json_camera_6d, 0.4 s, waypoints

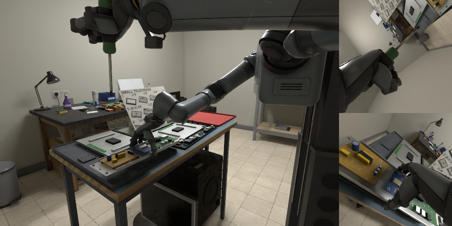R -98 151 738, 4 99 16, -78 -7 62, 96, tips 17 -5 123, 30 113 119, 6 113 121, -19 113 118. L -195 -165 370, -98 16 -8, 10 9 -99, 0, tips 23 -36 94, 25 -44 66, 6 -39 66, -13 -38 60. Base. Camera 370, -1 -98 -22
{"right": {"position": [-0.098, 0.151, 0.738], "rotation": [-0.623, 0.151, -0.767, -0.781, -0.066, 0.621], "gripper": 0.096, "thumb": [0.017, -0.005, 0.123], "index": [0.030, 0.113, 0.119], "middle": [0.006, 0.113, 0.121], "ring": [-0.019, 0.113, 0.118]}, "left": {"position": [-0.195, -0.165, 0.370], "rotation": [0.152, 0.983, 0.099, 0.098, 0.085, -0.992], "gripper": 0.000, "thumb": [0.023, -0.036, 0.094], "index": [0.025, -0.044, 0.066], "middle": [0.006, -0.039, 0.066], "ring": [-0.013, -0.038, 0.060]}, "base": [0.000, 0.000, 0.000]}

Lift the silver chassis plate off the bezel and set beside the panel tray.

{"right": {"position": [-0.108, 0.171, 0.731], "rotation": [-0.623, 0.145, -0.769, -0.782, -0.069, 0.620], "gripper": 0.086, "thumb": [0.019, 0.028, 0.124], "index": [0.031, 0.097, 0.124], "middle": [0.006, 0.104, 0.122], "ring": [-0.021, 0.108, 0.120]}, "left": {"position": [-0.194, -0.165, 0.369], "rotation": [0.153, 0.983, 0.099, 0.097, 0.085, -0.992], "gripper": 0.000, "thumb": [0.023, -0.036, 0.094], "index": [0.025, -0.045, 0.064], "middle": [0.006, -0.037, 0.060], "ring": [-0.013, -0.038, 0.060]}, "base": [0.000, 0.000, -0.001]}
